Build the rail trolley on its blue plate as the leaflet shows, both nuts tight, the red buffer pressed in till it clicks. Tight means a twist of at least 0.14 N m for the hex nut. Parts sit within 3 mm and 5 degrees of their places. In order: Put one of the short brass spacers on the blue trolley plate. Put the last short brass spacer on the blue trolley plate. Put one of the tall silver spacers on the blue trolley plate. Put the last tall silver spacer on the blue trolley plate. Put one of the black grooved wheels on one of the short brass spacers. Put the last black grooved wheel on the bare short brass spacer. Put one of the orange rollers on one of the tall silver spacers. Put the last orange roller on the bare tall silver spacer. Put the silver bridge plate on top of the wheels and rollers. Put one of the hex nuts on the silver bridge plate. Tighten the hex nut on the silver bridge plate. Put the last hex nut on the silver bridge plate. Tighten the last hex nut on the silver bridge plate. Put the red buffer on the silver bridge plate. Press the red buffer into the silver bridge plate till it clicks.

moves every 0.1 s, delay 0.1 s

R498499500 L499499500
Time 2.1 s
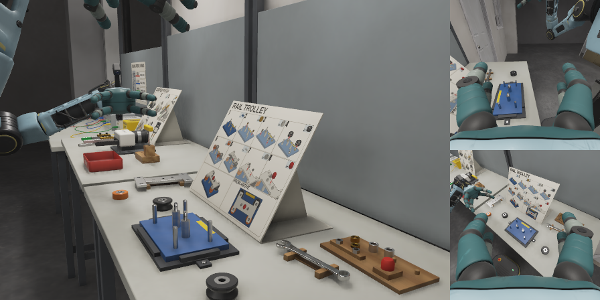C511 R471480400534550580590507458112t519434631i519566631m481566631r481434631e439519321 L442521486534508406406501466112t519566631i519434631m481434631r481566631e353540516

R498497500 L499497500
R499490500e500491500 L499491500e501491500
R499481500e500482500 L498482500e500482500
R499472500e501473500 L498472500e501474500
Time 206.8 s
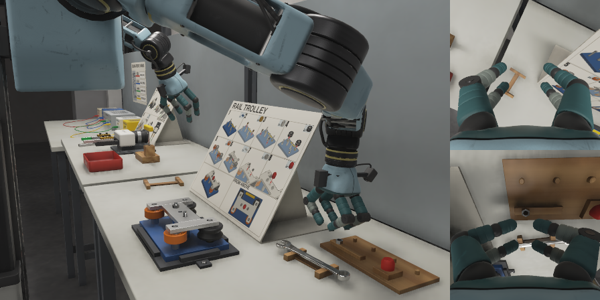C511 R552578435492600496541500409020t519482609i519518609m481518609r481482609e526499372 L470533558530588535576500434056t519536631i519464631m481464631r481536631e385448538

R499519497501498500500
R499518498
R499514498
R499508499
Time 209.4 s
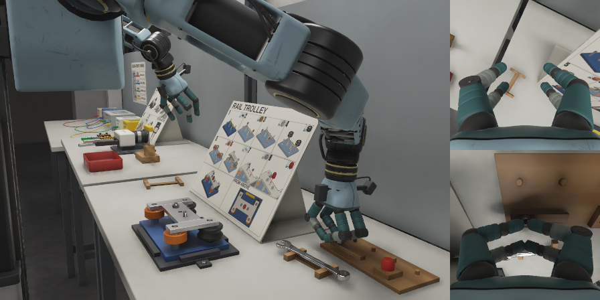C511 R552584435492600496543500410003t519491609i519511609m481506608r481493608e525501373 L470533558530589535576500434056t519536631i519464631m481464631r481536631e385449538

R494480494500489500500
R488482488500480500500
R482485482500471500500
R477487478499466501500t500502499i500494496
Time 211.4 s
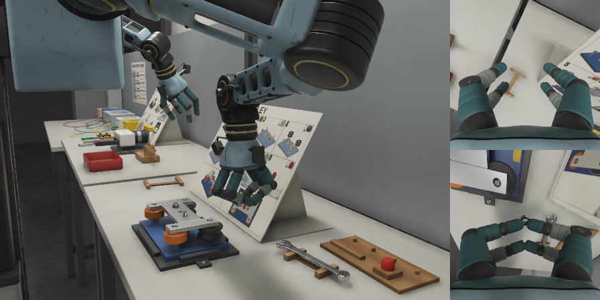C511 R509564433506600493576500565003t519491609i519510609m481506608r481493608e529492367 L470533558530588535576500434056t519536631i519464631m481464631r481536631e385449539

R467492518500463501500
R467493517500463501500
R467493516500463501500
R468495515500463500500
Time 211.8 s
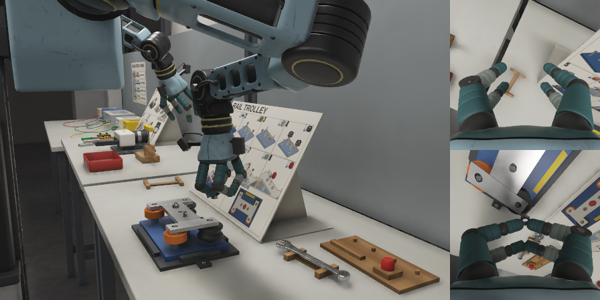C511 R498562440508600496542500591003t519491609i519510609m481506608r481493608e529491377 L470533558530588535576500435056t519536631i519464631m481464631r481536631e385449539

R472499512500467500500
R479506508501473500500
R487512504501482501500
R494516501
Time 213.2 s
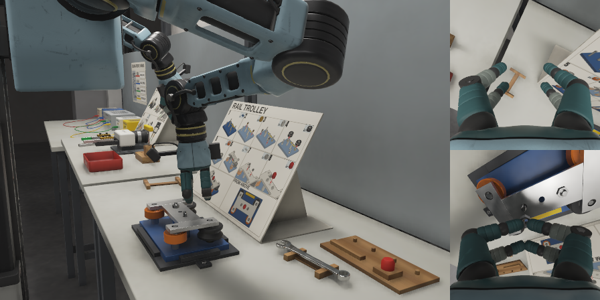C511 R487567446509600500495500600003t519491609i519510609m481506608r481493608e527493387 L470533558530588535576500434056t519536631i519464631m481464631r481536631e385449539

R495505496
R496505496
R496506497
R497506498
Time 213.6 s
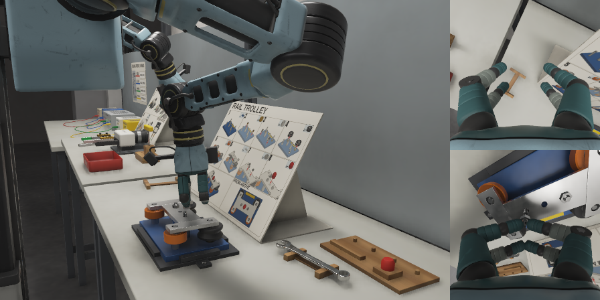C511 R486569445509600500495500600003t519491609i519510609m481506608r481493608e527493387 L470533558530588535576500434056t519536631i519464631m481464631r481536631e385449539

R498507499
R499507499
R499507498
hold
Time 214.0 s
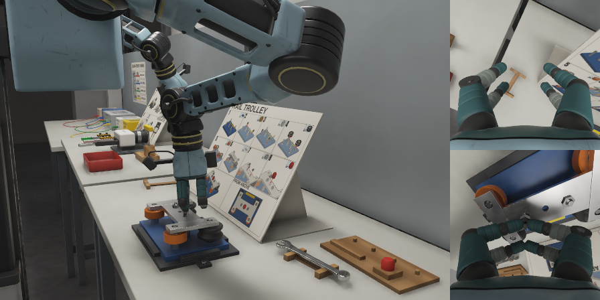C511 R485571445509600500495500600003t519491609i519510609m481506608r481493608e526495387 L470533558530588535576500434056t519536631i519464631m481464631r481536631e385449539

R500500498
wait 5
Ri500495497
Rt500501499i500498498m500499499r500501499
Rt500499500i500501500m500501500r500499500
Rt500497500i500503500m500503500r500498500
Rt500495500i500505500m500505500r500496500
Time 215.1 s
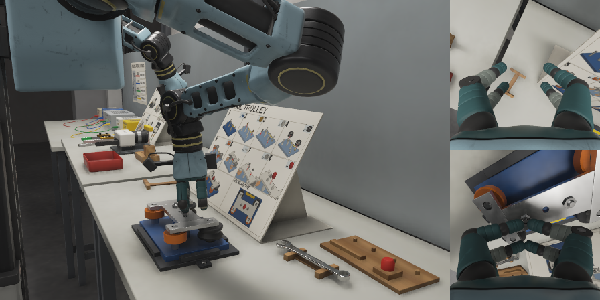C511 R485571445509600500496500600004t519491609i519511609m481506608r481493608e526495387 L470533558530588535576500434056t519536631i519464631m481464631r481536631e385449539

R499499499t500494500i500506500m500508500r500493500
Ri500503500m500507501r500493501
hold
hold
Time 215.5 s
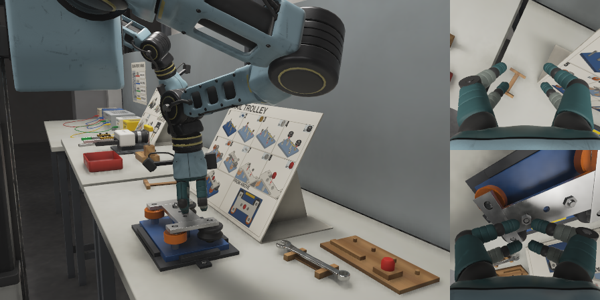C511 R485571445509600500495500600015t519485609i519516609m481513608r481487608e526495387 L470533558530588535576500434056t519536631i519464631m481464631r481536631e385449539

R499500500500491500500
R499501503500477500500
R498502506500464500500m500501500
R497501507500457500500
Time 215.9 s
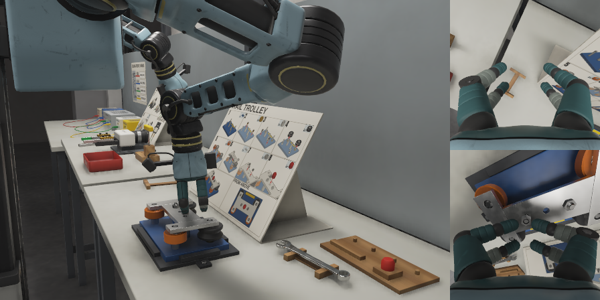C511 R485571445509600501487500599016t519484609i519516609m481515609r481485609e526494388 L470533558530588535576500434056t519536631i519464631m481464631r481536631e385449539

R496500505500464500500
R497499502500478500500
hold
hold
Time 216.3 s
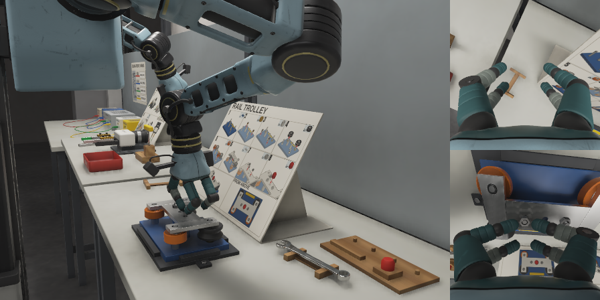C511 R484572448508600504448500585016t519484609i519516609m481516609r481484609e527490391 L470533558530589535576500434056t519536631i519464631m481464631r481536631e385449539

hold
R500500499
Rt500505500i500495499m500495500r500505500
hold
Rt500505500i500495500m500495500
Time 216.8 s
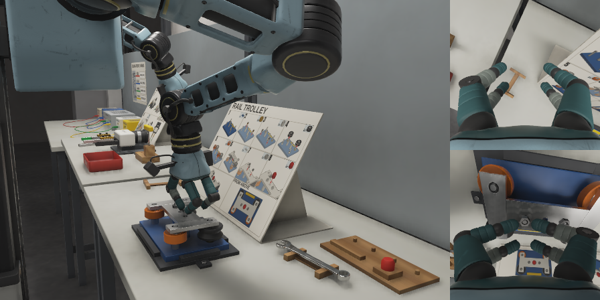C511 R484572448508600505446500584014t519485609i519515609m481515609r481485609e527490392 L470533558530588535576500434056t519536631i519464631m481464631r481536631e385449539

Rt500505500i500495500m500495500r500505500
Rt500499500i500495500m500495500r500505500
Rt500499500i500497500m500495500
Ri500500499m500495500r500505500
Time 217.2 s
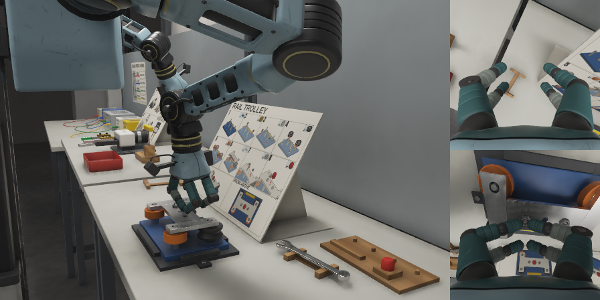C511 R484572448508600505446500584005t519490610i519511610m481509609r481491609e527490391 L470533558530588535576500434056t519536631i519464631m481464631r481536631e385449539

Rt500503499i500498498m500499499r500501499
R500500497501503500500t500504498i500496497m500498497r500502497
R501500496501517500500t500506497i500493496m500495495r500505495
R501500493500534500500t500505497
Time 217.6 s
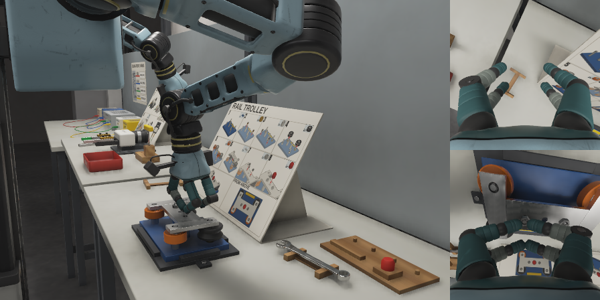C511 R484572448508600505447500585005t519489609i519510609m481507609r481493608e527490391 L470533558530588535576500434056t519536631i519464631m481464631r481536631e385449539

R501501490500551500500m500496497r500504497e496520488
R500501488500563500500i500492495e494524486
R498501487500569500500e492527484
R496501486500571500500
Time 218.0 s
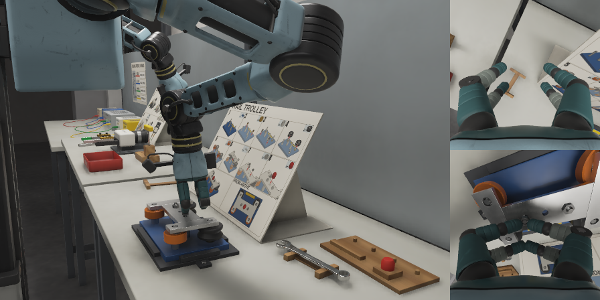C511 R485572445509600501492500600005t519489609i519510609m481506608r481494607e526495388 L470533558530589535576500434056t519536631i519464631m481464631r481536631e385449539

R494501487500571499500
R492501488500572499500
R490502490500572499500
R489502493500572500500
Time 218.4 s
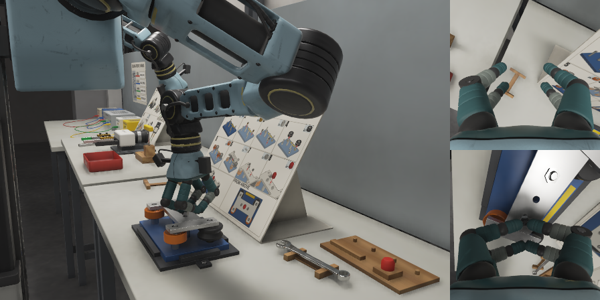C511 R484572441507600494567500574005t519490609i519511609m481506608r481494607e523503383 L470533558530589535576500434056t519536631i519464631m481464631r481536631e385449539

R487502495500571500500e482528487
R487501497500571500500e480528487
R487501499499571500500e479528488
R487501502499572500500
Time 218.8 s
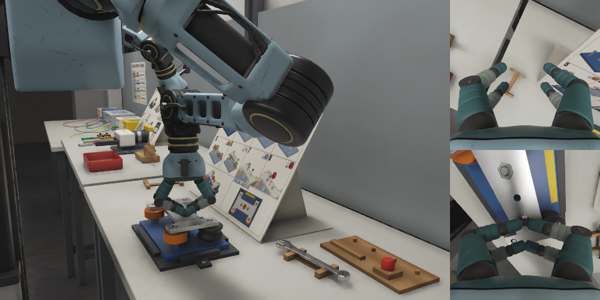C511 R479572440500600491600500491005t519490609i519511609m481506608r481494607e516513378 L470533558530588535576500434056t519536631i519464631m481464631r481536631e385449539

R488501504500572500500
R489501506500572500500
R491501508500571500500
R493501509500571500500e481516493
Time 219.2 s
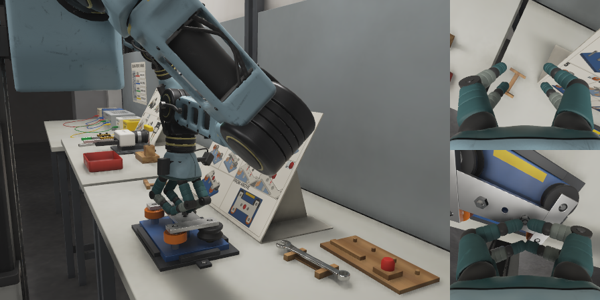C511 R476572441494600494569500428005t519490609i519511609m481506608r481494607e511519375 L470533558530589535576500434056t519536631i519464631m481464631r481536631e385449538

R496501510500571500500e483513494
R498501510501572500500e489508496
R501501510501572500500e491507496
R503501510501572500500e494505498
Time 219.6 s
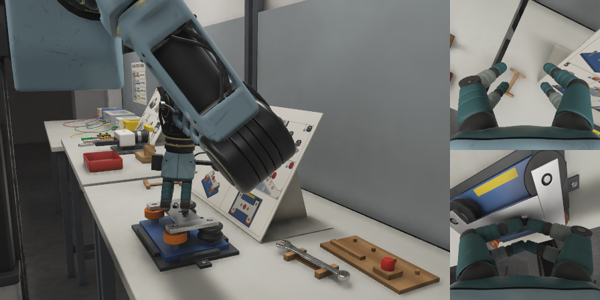C511 R475572445491600500495499400005t519490609i519511609m481506608r481494607e505524373 L470533558530588535576500434056t519536631i519464631m481464631r481536631e385449539

R505501509500572500500e496503499
R506501507500570500500e499500500
R507501505501564500500e500500500
R507501503501554500500e504497500
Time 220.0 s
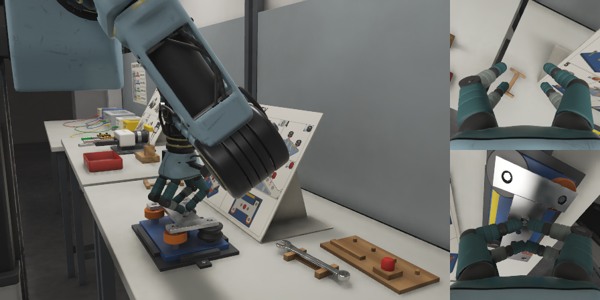C511 R476572448494600506424500436005t519489609i519510609m481506608r481494607e504525373 L470533558530588535576500434056t519536631i519464631m481464631r481536631e385449539

R504501501501536500500e504497500
hold
R500501499
hold
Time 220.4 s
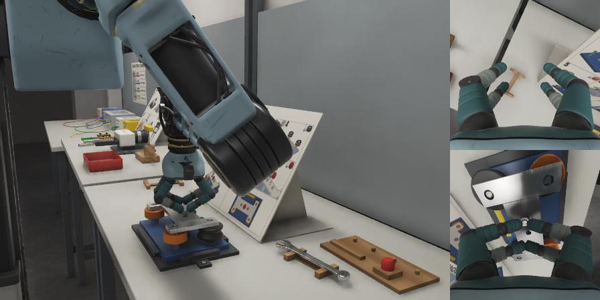C511 R478572450498600509402500479005t519489609i519510609m481506608r481494607e505524373 L470533558530588535576500434056t519536631i519464631m481464631r481536631e385449539

hold
R499500499
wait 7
Rt500504498i500493495r500503498
Rt500502499i500497498m500499499r500501499
Rt500499500i500501500m500501500r500499500
Rt500497500i500503500m500503500r500497500
Rt500495500i500505500m500504500r500496500
Rt500494500i500505500m500508500r500493500
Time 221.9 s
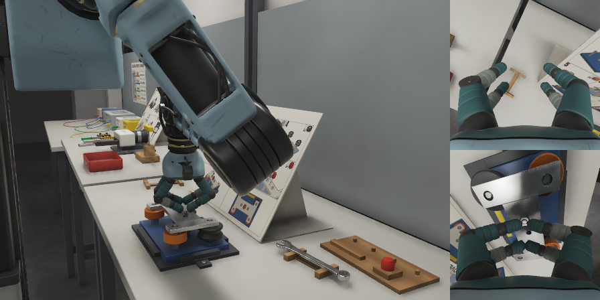C511 R478572450498600509402500480006t519488609i519511609m481507608r481493608e505524373 L470533558530588535576500434056t519536631i519464631m481464631r481536631e385449539

Rt500497500m500507501r500493501
hold
Rr500497501
R498499498500488500500
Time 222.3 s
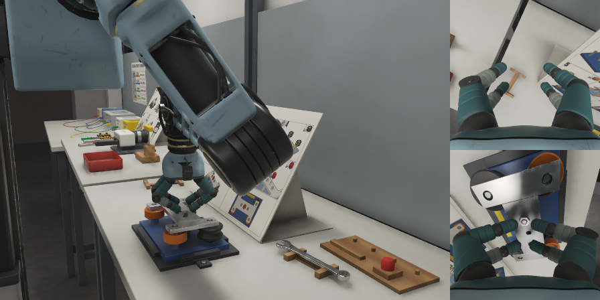C511 R478572450498600509402500480016t519484609i519516609m481515609r481485608e505524373 L470533558530588535576500434056t519536631i519464631m481464631r481536631e385449539

R495499497500472500500
R493500495500453500500
R491500493500440500500
R492500491500431500500
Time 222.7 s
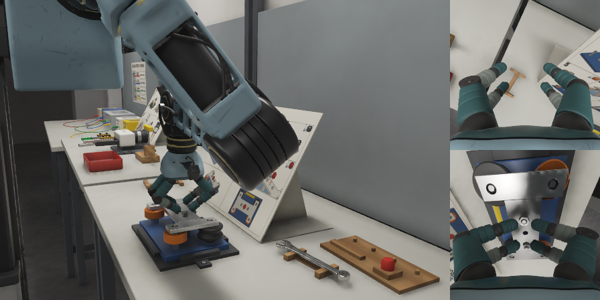C511 R477572449496600508410500456016t519484609i519516609m481515609r481485609e508522374 L470533558530588535576500434056t519536631i519464631m481464631r481536631e385449539

R493499489500428501500
R495499488500427501500
R497499487499427501500
R500500487500426500500
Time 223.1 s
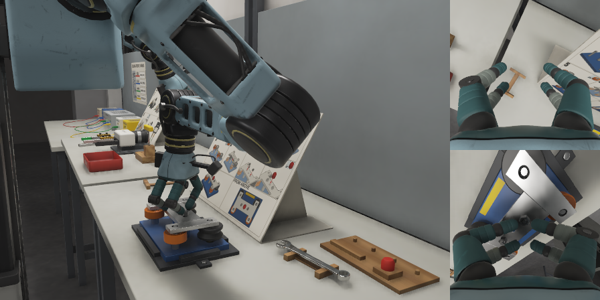C511 R474572446492600503469500405016t519484609i519516609m481515609r481484609e515515377 L470533558530588535576500434056t519536631i519464631m481464631r481536631e385449539

R502500487500426500500
R505500488500426500500
R507500488499427500500
R509499490499427500500
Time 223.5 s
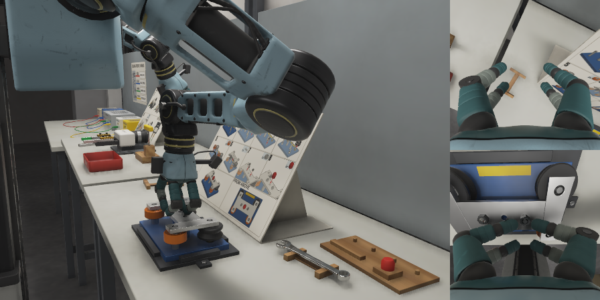C511 R475572442493600496551500414016t519484609i519516609m481515609r481484609e520507381 L470533558530588535576500434056t519536631i519464631m481464631r481536631e385449539

R510499492499427500500
R511499495500426501500
R512500498500426501500
R511500500500427500500
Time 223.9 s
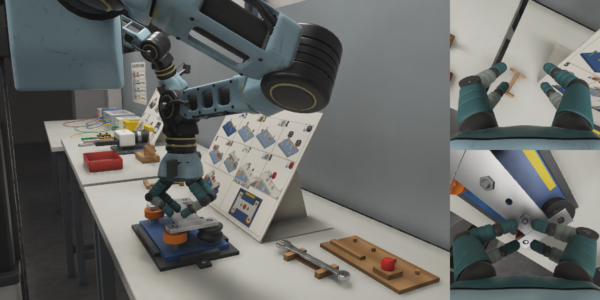C511 R479572439499600491598499481016t519484609i519516609m481515609r481484609e525499386 L470533558530588535576500434056t519536631i519464631m481464631r481536631e385449539

R511499503500427500500
R509499505500427500500
R508499507500426500500
R506499509500426500500
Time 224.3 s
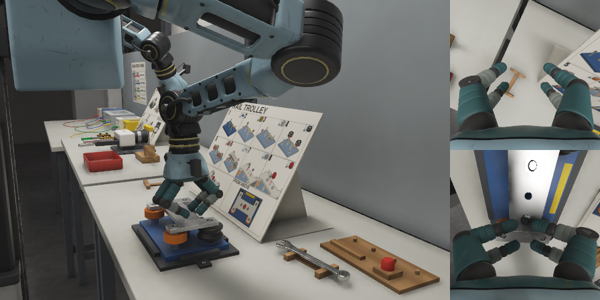C511 R483572440506600493580500560016t519484609i519516609m481515609r481484609e527490391 L470533558530588535576500434056t519536631i519464631m481464631r481536631e385449539

R504499510500426500500
R502499510500427500500e499479515
R500499510500427500500e499480513
R498499510500432500500
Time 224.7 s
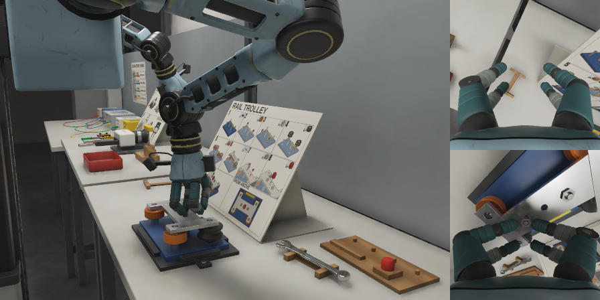C511 R484572445509600501497500600016t519484609i519516609m481515609r481484609e527481397 L470533558530588535576500434056t519536631i519464631m481464631r481536631e385449539

R496500509500439500500
R496500506500456500500
R497500503500475500500
hold
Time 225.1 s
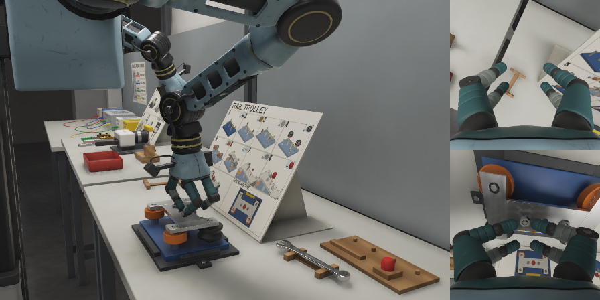C511 R483572448507600506437500578016t519484609i519516609m481515609r481484609e527476401 L470533558530588535576500434056t519536631i519464631m481464631r481536631e385449539

hold
R500499498
hold
Rt500505500i500495500m500495501r500505501
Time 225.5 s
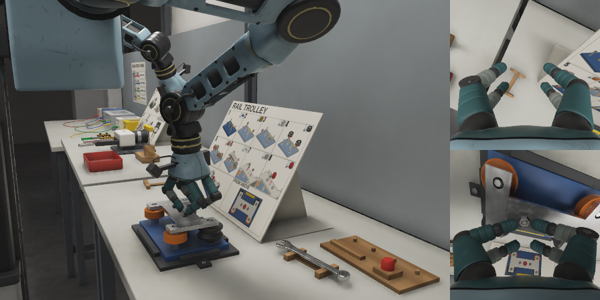C511 R483572448506600506433500575016t519484609i519516609m481515609r481484609e527476401 L470533558530588535576500434056t519536631i519464631m481464631r481536631e385449539

hold
Rt500505500i500495500m500495500r500505500
Rt500505500i500495500m500495500r500505500
Rt500505500i500495500m500495500r500505500
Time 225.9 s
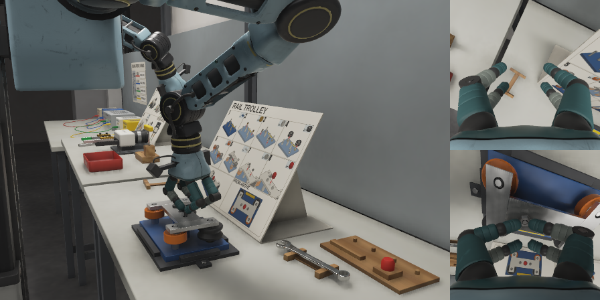C511 R483572448506600506434500575007t519488609i519512609m481511609r481489609e527476401 L470533558530588535576500434056t519536631i519464631m481464631r481536631e385449539

Rt500501500i500499500m500495500r500505500
Ri500498498m500499499r500501499
Rt500503497i500495496m500498497r500502497
R500501498500505499500t500505496i500493495m500496496r500504496
